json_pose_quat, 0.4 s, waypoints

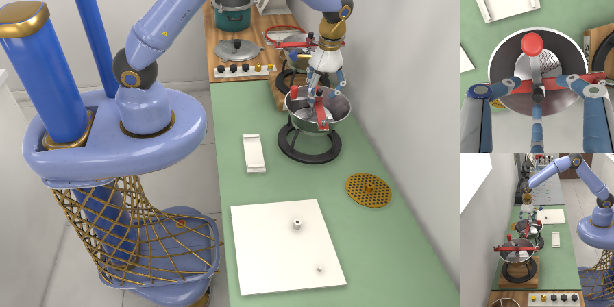R 573 36 201, 0 0 -100, 70 71 0, 63, tips 0 -38 146, 38 22 146, -32 19 146. Base. Camera 234 -757 755, 6 71 -70, 100 -9 -1
{"arm": {"position": [0.573, 0.036, 0.201], "rotation": [0.002, 0.380, 0.925, 0.002], "gripper": 0.063, "thumb": [0.000, -0.038, 0.146], "index": [0.038, 0.022, 0.146], "middle": [-0.032, 0.019, 0.146]}, "base": [0.000, 0.000, 0.000]}

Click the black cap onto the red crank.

{"arm": {"position": [0.573, 0.036, 0.204], "gripper": 0.061, "thumb": [0.000, -0.040, 0.146], "index": [0.033, 0.020, 0.146], "middle": [-0.033, 0.019, 0.147]}}
